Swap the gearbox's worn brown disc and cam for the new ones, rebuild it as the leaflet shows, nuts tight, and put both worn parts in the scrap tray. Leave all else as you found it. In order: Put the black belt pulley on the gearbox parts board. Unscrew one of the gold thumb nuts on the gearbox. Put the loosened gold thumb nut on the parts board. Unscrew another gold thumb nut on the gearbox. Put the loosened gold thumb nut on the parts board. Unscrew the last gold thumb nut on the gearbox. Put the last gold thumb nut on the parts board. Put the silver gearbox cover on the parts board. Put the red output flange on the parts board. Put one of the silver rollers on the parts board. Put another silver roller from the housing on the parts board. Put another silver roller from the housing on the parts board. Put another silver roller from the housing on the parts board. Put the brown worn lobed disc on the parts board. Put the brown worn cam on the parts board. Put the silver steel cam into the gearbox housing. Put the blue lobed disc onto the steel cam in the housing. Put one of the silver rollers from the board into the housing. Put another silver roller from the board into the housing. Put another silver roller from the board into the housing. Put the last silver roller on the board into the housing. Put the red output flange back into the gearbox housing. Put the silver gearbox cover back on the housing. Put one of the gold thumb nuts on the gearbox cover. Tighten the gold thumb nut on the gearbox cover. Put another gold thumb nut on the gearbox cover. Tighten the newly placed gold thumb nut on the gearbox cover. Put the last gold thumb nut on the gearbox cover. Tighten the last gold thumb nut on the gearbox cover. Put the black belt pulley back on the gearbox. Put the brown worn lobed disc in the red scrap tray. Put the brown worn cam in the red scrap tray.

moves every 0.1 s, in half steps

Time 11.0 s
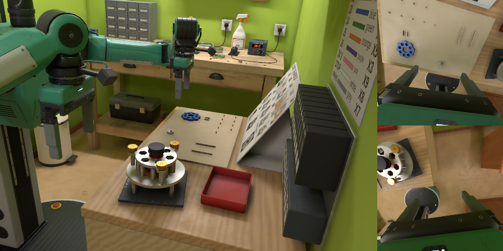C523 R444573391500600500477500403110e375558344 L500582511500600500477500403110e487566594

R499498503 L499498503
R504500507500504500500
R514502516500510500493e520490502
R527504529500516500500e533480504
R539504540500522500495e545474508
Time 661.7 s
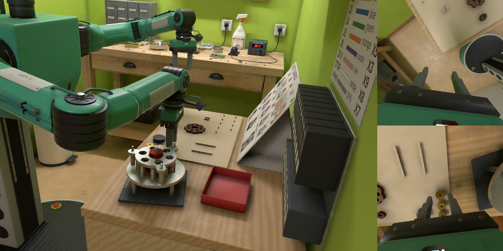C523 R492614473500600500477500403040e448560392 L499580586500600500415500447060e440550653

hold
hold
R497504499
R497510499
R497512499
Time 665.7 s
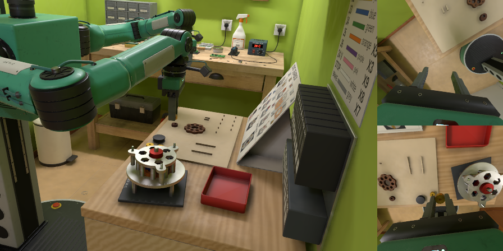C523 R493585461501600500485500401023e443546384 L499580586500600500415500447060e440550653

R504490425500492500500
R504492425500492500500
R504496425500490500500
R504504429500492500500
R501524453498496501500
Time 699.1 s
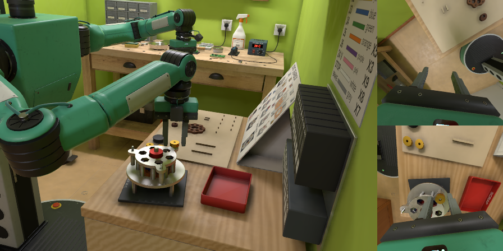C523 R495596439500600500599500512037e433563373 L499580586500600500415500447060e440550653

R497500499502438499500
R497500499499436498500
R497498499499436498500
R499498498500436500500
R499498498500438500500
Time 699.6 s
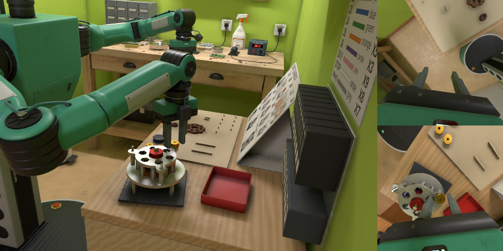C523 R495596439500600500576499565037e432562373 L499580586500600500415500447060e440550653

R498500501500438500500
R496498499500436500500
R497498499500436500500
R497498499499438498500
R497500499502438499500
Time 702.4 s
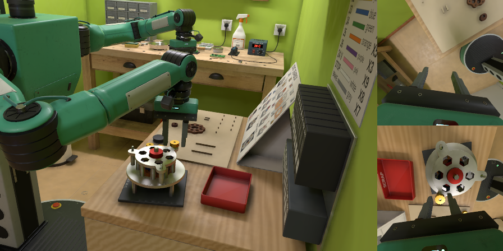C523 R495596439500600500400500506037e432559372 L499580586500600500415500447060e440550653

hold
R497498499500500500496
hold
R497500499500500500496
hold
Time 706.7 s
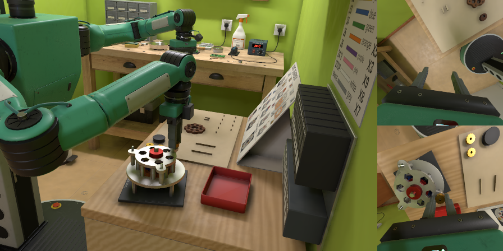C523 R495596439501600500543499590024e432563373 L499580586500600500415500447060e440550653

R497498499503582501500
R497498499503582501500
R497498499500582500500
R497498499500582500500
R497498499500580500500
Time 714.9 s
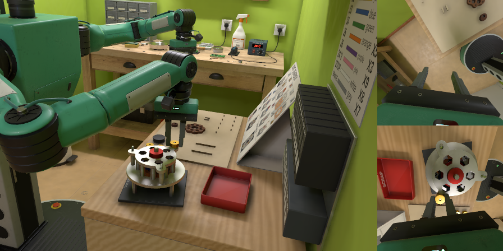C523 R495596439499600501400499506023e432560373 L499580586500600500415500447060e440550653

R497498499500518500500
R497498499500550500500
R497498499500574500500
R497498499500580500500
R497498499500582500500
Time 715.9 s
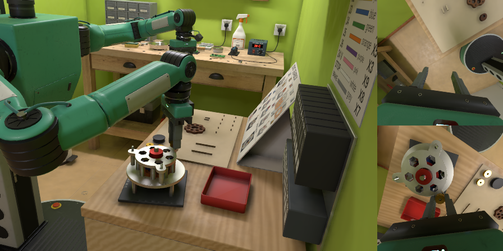C523 R495596439500600501463499593023e432562373 L499580586500600500415500447060e440550653

R497498499500580500500
R497498499502582499500
R497498499502582499500
R497498499502582499500
R497498499503582501500
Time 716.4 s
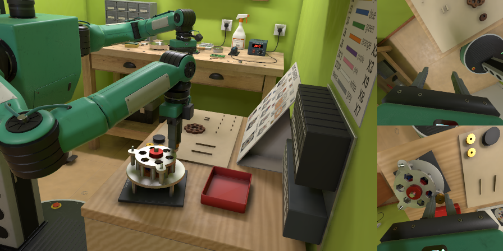C523 R495597439501600500543499590023e432564373 L499580586500600500415500447060e440550653

R497498499503582501500
R497498499500582500500
R497498499500582500500
R497498499500580500500
R497498499500580500500
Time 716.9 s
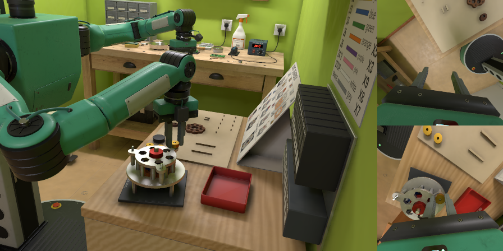C523 R495597439501600500593499537024e432565374 L499580586500600500415500447060e440550653

R497498499500582500500
R497498499500564500500
R497498499500532500500
hold
hold
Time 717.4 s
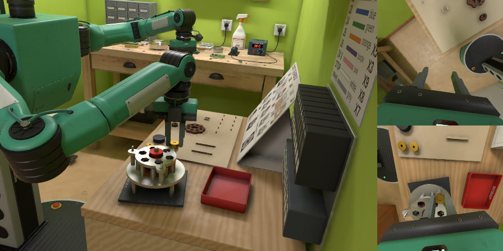C523 R495597439501600500600499494023e433567374 L499580586500600500415500447060e440550653

R497498499500500500515
R497498499500500500513
hold
hold
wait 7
R497498499500486500500
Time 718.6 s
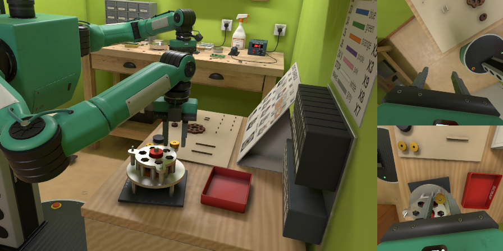C523 R495597439501600500600499494036e433566374 L499580586500600500415500447060e440550653

R497498499500462500500
R497498499500444500500
R497500499500436500500
R499500498499436498500
R499498498501438497500
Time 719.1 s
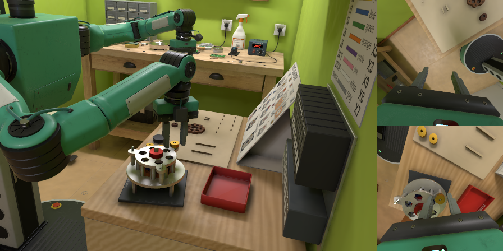C523 R495597439501600500592499540036e433566374 L499580586500600500415500447060e440550653

R497496499502438499500
R497498499500436500500
R498498501500436500500
R498498501500436500500
R497498499500438500500
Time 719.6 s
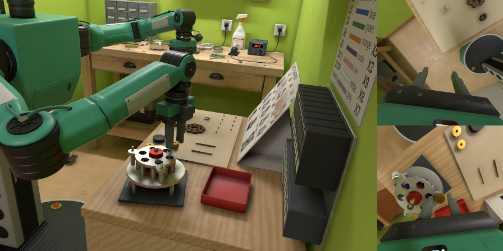C523 R495596439501600501554499584036e432564373 L499580586500600500415500447060e440550653

R497500499499438498500
R497500499499436498500
R497498499500436500500
R497498499500438500500
R497498499502438499500
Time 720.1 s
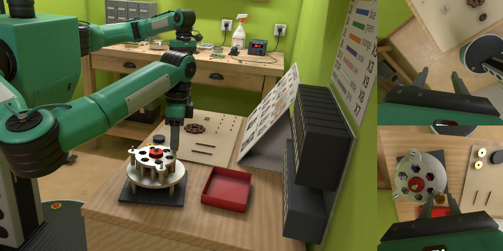C523 R495597439501600501499499600036e432563373 L499580586500600500415500447060e440550653

R497498499502436499500
R497498497500436500500
R497498499500438500500
R497498499500438500500
R497498499499436498500
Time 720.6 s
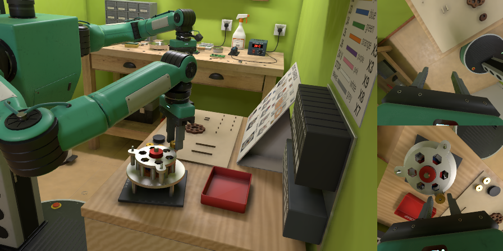C523 R495596439500600501445499583036e432562373 L499580586500600500415500447060e440550653

R497498499499436498500
R497500499500438500500
R497500499500438500500
R498498501500436500500
R496498499500436500500
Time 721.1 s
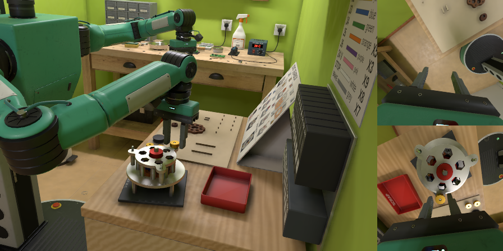C523 R495597439500600501408499539036e432561373 L499580586500600500415500447060e440550653

R496498499500438500500
R497498499502452499500
R499498498502476499500
hold
hold
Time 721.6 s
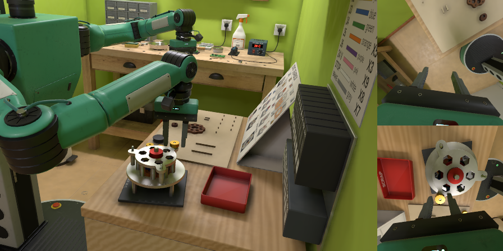C523 R495597439499600501400499506036e432561373 L499580586500600500415500447060e440550653

hold
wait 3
R497498499500500500496
hold
R497498499500500500496
hold
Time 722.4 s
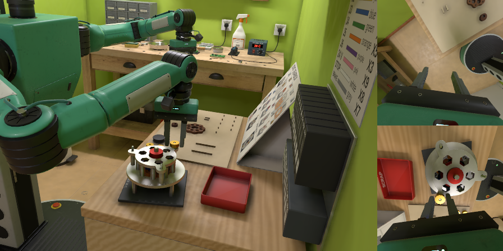C523 R495597439499600501400499506029e432561373 L499580586500600500415500447060e440550653

R497498499500500500496
hold
R497500499500500500496
hold
R497500499500500500496
hold
R497500499500500500496
hold
R497498499
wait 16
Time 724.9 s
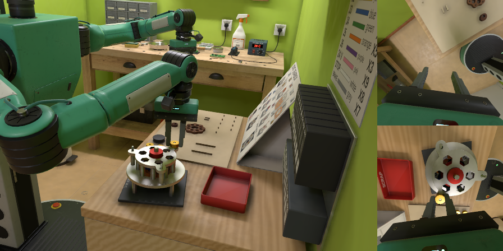C523 R495596439499600501400499506024e432561373 L499580586500600500415500447060e440550653

R497498499500518500500
R497498499500548500500
R497498499500572500500
R497498499500580500500
R497498499500582500500
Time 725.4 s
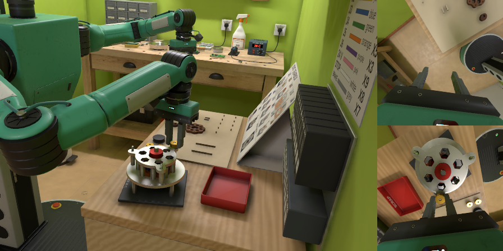C523 R495596439500600502417499556024e432562373 L499580586500600500415500447060e440550653

R497498499500582500500
R497498499500582500500
R497498499500582500500
R497498499500582500500
R497498499500582500500
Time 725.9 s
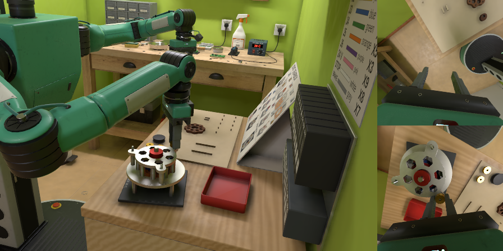C523 R495597439501600501477499597024e432563373 L499580586500600500415500447060e440550653

R497498499501582502500
R497498499501580502500
R497498499500580500500
R497498499500582500500
R497498499500582500500
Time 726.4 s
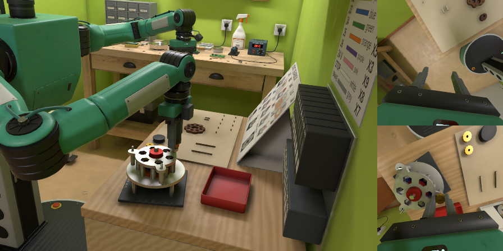C523 R495597439501600501549499587024e432565373 L499580586500600500415500447060e440550653

R497498499500582500500
R497498499500582500500
R497498499500582500500
R497498499500582500500
R497498499500582500500
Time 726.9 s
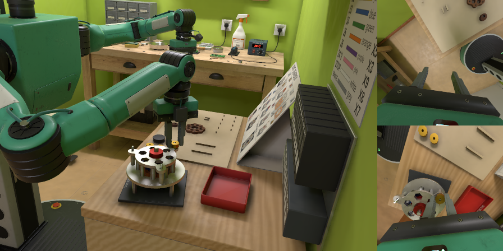C523 R495597439501600500595499530024e433566374 L499580586500600500415500447060e440550653

R497498499500580500500
R497498499502562499500
R497498499502532499500
hold
hold
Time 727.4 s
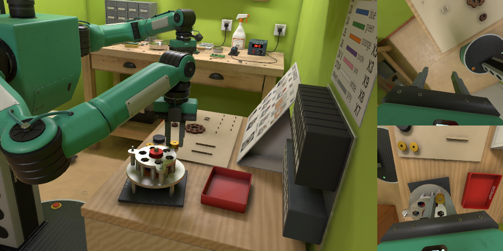C523 R495597439501600500600499494024e433567374 L499580586500600500415500447060e440550653

R497498499500500500515
R497498499500500500513
hold
hold
hold
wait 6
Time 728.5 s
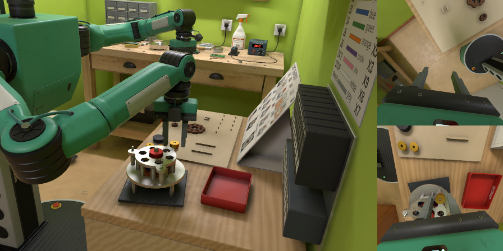C523 R495597439501600500600499494037e433567374 L499580586500600500415500447060e440550653

R497498499500486500500
R497498499500462500500
R497498499500444500500
R499500498500436500500
R499498498499436498500
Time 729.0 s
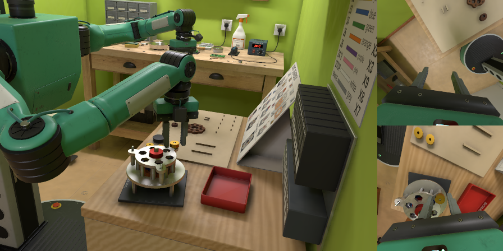C523 R495597439501600500596499529037e433567374 L499580586500600500415500447060e440550653

R497498499501438497500
R497498499502438499500
R497498499500436500500
R500498500500436500500
R498498501500436500500
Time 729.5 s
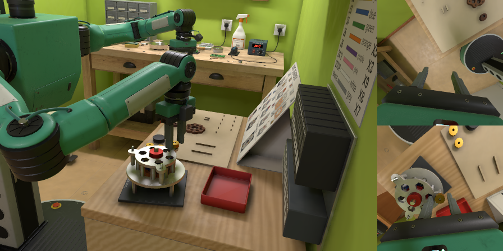C523 R496597439501600501559499581037e432565373 L499580586500600500415500447060e440550653

R497498499499438498500
R496498499499438498500
R497498499500436500500
R497500499500436500500
R497500499500438500500
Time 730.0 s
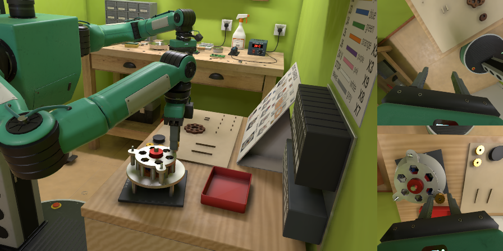C523 R495597439501600501511499599037e432564373 L499580586500600500415500447060e440550653

R497498497500438500500
R497498499500436500500
R497498499502436499500
R497498499502438499500
R497498499499438498500
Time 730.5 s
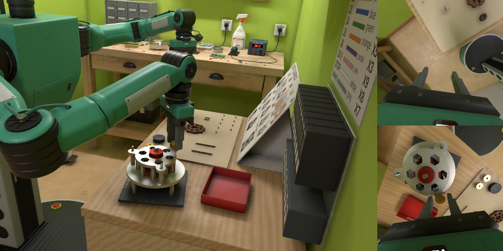C523 R495597439500600502450498586037e432563373 L499580586500600500415500447060e440550653

R497498499499436498500
R497498499500436500500
R497498499500438500500
R497498499500438500500
R497498499500436500500
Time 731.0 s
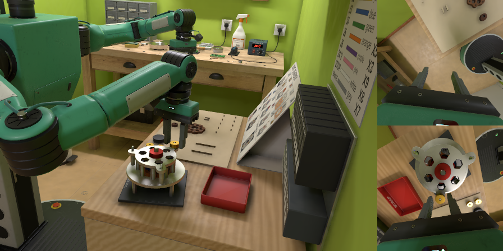C523 R495596439499600501410499544037e432562373 L499580586500600500415500447060e440550653

R497500499500436500500
R498500501500438500500
R497498499500452500500
R497498499500476500500
hold
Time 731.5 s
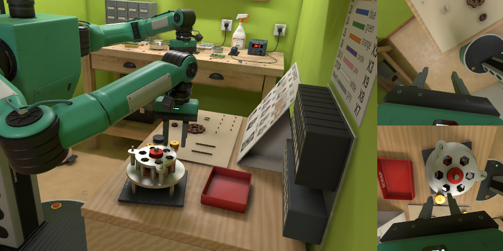C523 R495597439499600501400499506037e433561373 L499580586500600500415500447060e440550653

hold
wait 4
R496498499502500499496
hold
R497498497500500500496
hold
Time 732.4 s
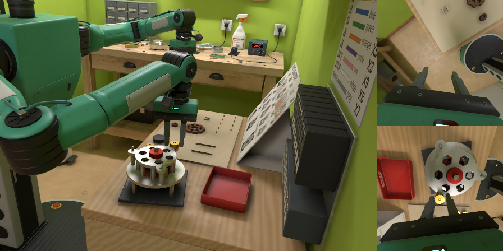C523 R495597439499600501400499506029e432562373 L499580586500600500415500447060e440550653

R497498499500500500496
hold
R497498499500500500496
hold
hold
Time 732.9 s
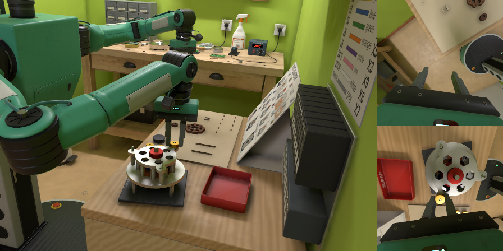C523 R495597439499600501400499506024e432562373 L499580586500600500415500447060e440550653

hold
R497498499500500500496
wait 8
R497498499500500500505
hold
hold
hold
hold
hold
hold
R497498499500518500500
R496498499500548500500
R496498499500572500500
R497500499500580500500
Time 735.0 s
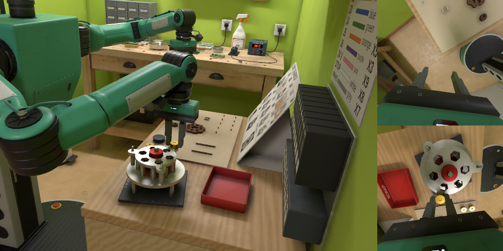C523 R495597439499600501407499536023e432562373 L499580586500600500415500447060e440550653

R497500499500582500500
R497500499500582500500
R497498499500582500500
R497498499500582500500
R497498499500582500500
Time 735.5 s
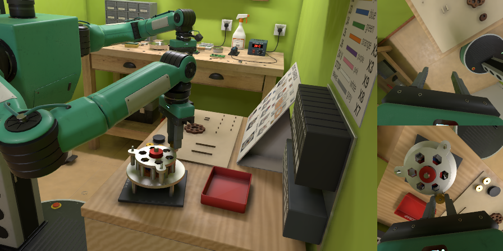C523 R495597439500600502456499590023e432563373 L499580586500600500415500447060e440550653

R497498499500582500500
R497498499500582500500
R497498499500582500500
R497498499500580500500
R497498499500580500500
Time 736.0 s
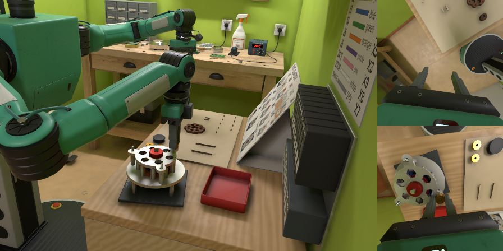C523 R495597439501600501529499596023e432565373 L499580586500600500415500447060e440550653

R497498499500582500500
R497498499502582499500
R497498499502582499500
R497498499502582499500
R497498499502582499500
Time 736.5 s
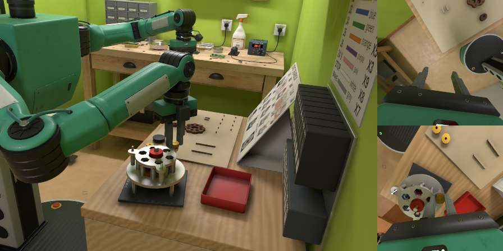C523 R495597439502600500586499551024e432567374 L499580586500600500415500447060e440550653

R497498499502582499500
R497498499502582499500
R497498499500564500500
R497498499500532500500
hold
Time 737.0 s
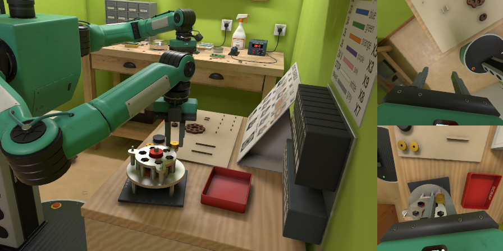C523 R495597439501600499600499494024e433568375 L499580586500600500415500447060e440550653

hold
R497498499500500500514
hold
hold
hold
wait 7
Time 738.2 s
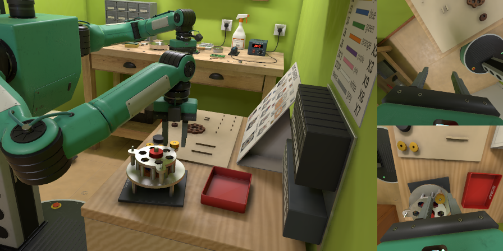C523 R495597439501600499600499494038e433568375 L499580586500600500415500447060e440550653

R497498499502500499496
hold
R497500499500500500496
hold
R497498499500500500496
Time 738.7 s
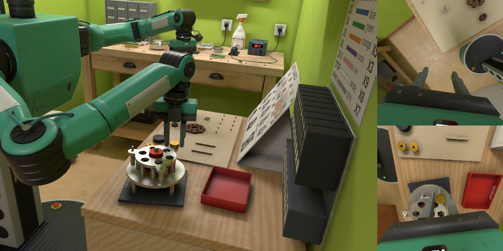C523 R495597439501600500600499494029e433568375 L499580586500600500415500447060e440550653

hold
R497498499500500500496
hold
R497498499500500500496
hold
R497498499500500500496
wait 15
R497498499500500500515
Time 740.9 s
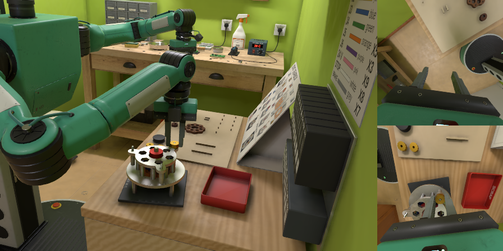C523 R495597439501600500600499494024e433568375 L499580586500600500415500447060e440550653

R497498499500500500514
hold
hold
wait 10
R497498499500486500500
R497498499500462500500
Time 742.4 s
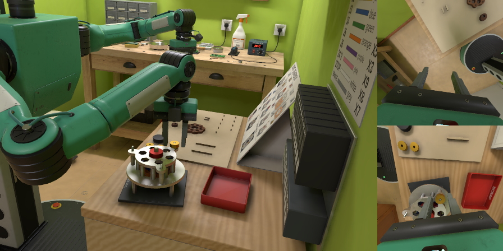C523 R495597439501600499600499497038e433568375 L499580586500600500415500447060e440550653

R497498499500444500500
R497500499500436500500
R497500499500436500500
R497498499500438500500
R499498498499438498500
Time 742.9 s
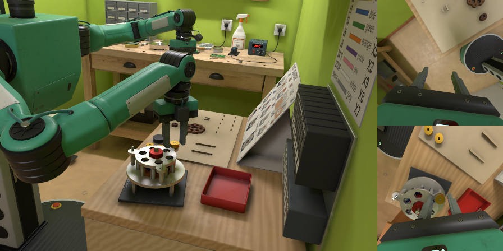C523 R495597439501600500586499550038e433567374 L499580586500600500415500447060e440550653

R499498498499436498500
R497498499498436501500
R497498499498438501500
R497498499500438500500
R497498497500436500500
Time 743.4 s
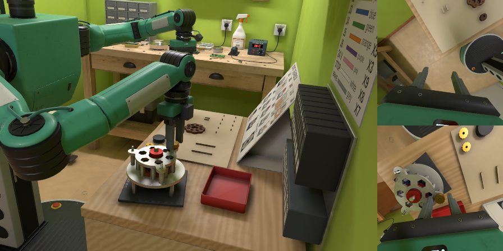C523 R495597439501600499545500589038e433565374 L499580586500600500415500447060e440550653

R497498499500436500500
R497498499500438500500
R497500499500438500500
R497500499500436500500
R498498501500436500500
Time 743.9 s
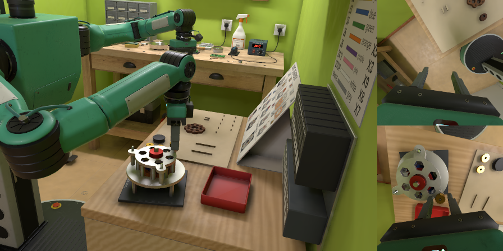C523 R495597439501600500488500599038e432564373 L499580586500600500415500447060e440550653

R498498501500438500500
R497498499500438500500
R497498499499436498500
R497498499499436498500
R497498499498438501500
